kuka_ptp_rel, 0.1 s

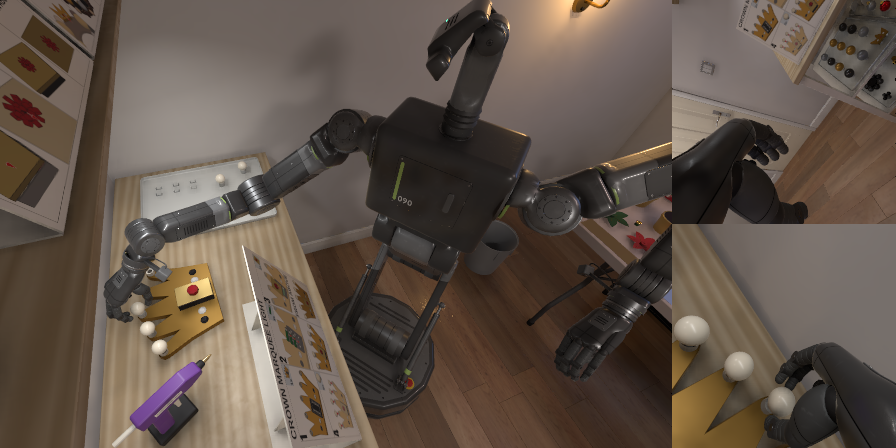R joints 28 38 3 66 36 -64 -7, 533 -532 58, -1 -1 -100, 98 -18 -1, 38, tips 15 20 124, 24 73 125, 6 73 125, -10 40 64, -22 40 58. L joints 39 138 -114 139 57 26 -30, 113 434 162, 36 27 -89, -77 63 -11, 60, tips 15 -9 124, 21 -84 125, 4 -84 125, -12 -85 122, -27 -84 111. Torso joints 375. Base. Camera 632 90 896, -58 -31 -75, -53 85 5

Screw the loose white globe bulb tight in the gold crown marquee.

R: PTP_REL {A1 3.57, A2 0.80, A3 -1.24, A4 -6.28, A5 7.29, A6 -2.40, A7 -14.44}
R: GRIP(38.0)
L: PTP_REL {A1 0.01, A2 -0.02, A3 0.05, A4 0.01, A5 0.04, A6 -0.06, A7 0.00}
